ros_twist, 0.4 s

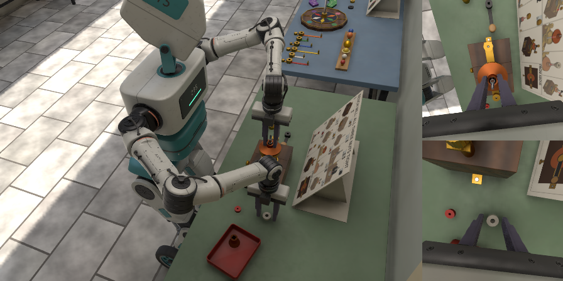R 482 -191 24, 0 0 -100, 100 1 0, 47. L 430 11 179, 0 0 -100, 100 1 0, 25. Base. Camera 650 -856 1093, -33 62 -71, 92 39 -8

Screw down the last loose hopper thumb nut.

right_twist: {linear: {x: 0.000, y: 0.000, z: 0.000}, angular: {x: 0.00, y: 0.00, z: 0.00}}
right_gripper: {position: 0.047}
left_twist: {linear: {x: -0.001, y: 0.002, z: -0.015}, angular: {x: 0.00, y: 0.00, z: 0.00}}
left_gripper: {position: 0.014}
cmd_vel: {linear: {x: 0.000, y: 0.000}, angular: {z: 0.000}}
